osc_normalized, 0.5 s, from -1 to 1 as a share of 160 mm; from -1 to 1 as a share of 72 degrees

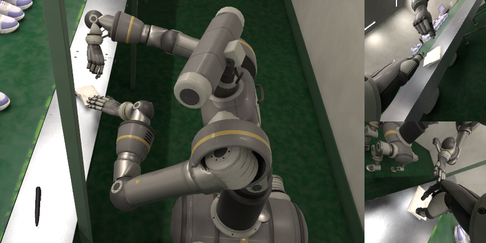R 618 -393 871, 26 16 -95, -47 88 3, 11, tips 15 23 105, 18 56 105, 5 36 58, -8 34 51, -18 33 47. L 541 -221 823, 35 -14 -93, -78 50 -37, 25, tips 46 -87 62, 22 -121 81, 3 -129 86, -15 -122 82, -33 -104 71. Camera 360 800 1910, -6 -69 -73, -99 -2 11

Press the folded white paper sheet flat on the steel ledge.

[-0.017, 0.045, -0.074, 0.011, -0.021, 0.000, 0.72, 0.000, 0.000, 0.000, 0.000, 0.000, 0.000, 0.000, 0.000, 0.000, 0.000, 0.000, 0.000, 0.000, 0.000, 0.000, 0.253, -0.163, -0.098, -0.017, -0.019, -0.118, 0.39, 0.000, 0.000, 0.000, 0.000, 0.000, 0.000, 0.000, 0.000, 0.000, 0.000, 0.000, 0.000, 0.000, 0.000, 0.000]
